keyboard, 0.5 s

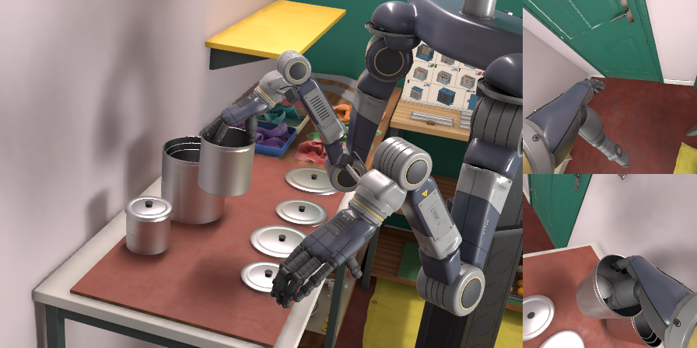R -4 621 1441, -5 100 -5, -97 -6 -25, 83, tips 12 10 127, 21 107 124, 4 109 124, -13 110 120, -27 104 102. L 147 609 906, 0 100 0, 86 0 50, 96, tips 15 29 113, 21 -123 113, 4 -123 114, -13 -124 111, -29 -119 91. Base. Camera 910, 4 42 91, 100 -9 0

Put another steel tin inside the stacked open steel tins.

R> a33 r4 w86 k1 e9 z13 little -1 0 0
